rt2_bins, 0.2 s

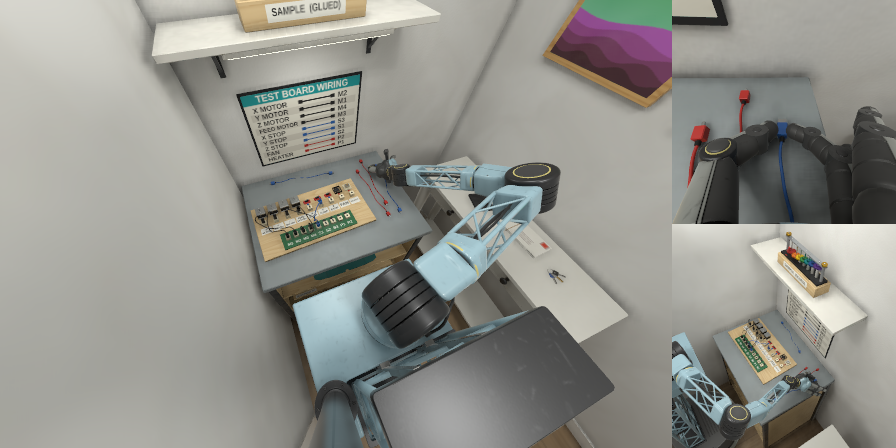R 795 -384 20, 83 -9 -55, -11 -99 0, 9, tips 0 -20 175, 30 103 173, 0 13 175, -30 95 176. Base. Camera 5 177 899, 50 -20 -84, -37 -93 0

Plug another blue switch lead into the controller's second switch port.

0 125 128 139 129 132 128 255 128 124 129 128 127 129 128 133 131 128 127 128 128 128 128
